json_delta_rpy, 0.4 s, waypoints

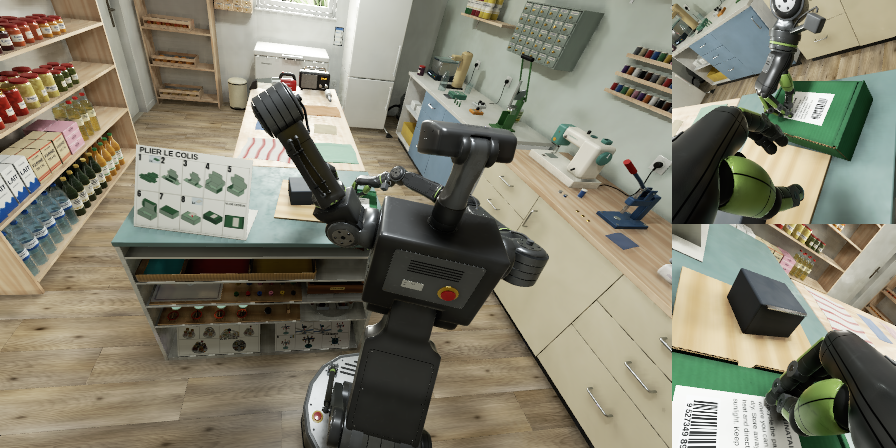R 556 235 943, -1 30 -95, 28 91 29, 0, tips 14 51 121, 22 48 125, 4 50 124, -12 51 122, -28 88 110. L 354 340 1081, 7 -5 -100, -84 54 -9, 43, tips 15 -33 126, 21 -91 126, 4 -91 125, -10 -41 66, -21 -39 60. Base. Camera -583 192 1701, 77 7 -63, 19 -97 12

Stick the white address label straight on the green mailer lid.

{"right": {"position": {"x": 0.4, "y": -3.3, "z": 4.5}, "rotation": {"roll": 0.0, "pitch": -0.3, "yaw": -0.1}, "thumb": {"thumb_x": 4.7, "thumb_y": 21.0, "thumb_z": -11.7}, "index": {"index_x": -3.2, "index_y": -14.5, "index_z": -7.0}, "middle": {"middle_x": 0.6, "middle_y": -8.9, "middle_z": -3.6}, "ring": {"ring_x": -0.1, "ring_y": 0.4, "ring_z": 0.1}, "little": {"little_x": 0.0, "little_y": 1.3, "little_z": -0.1}}, "left": {"position": {"x": 0.3, "y": -1.8, "z": 0.6}, "rotation": {"roll": 0.1, "pitch": 0.0, "yaw": 0.0}, "grip": 0.44, "thumb": {"thumb_x": -0.5, "thumb_y": -0.1, "thumb_z": -0.1}, "middle": {"middle_x": 0.0, "middle_y": 0.3, "middle_z": 0.2}, "little": {"little_x": 0.2, "little_y": 0.0, "little_z": 0.1}}}
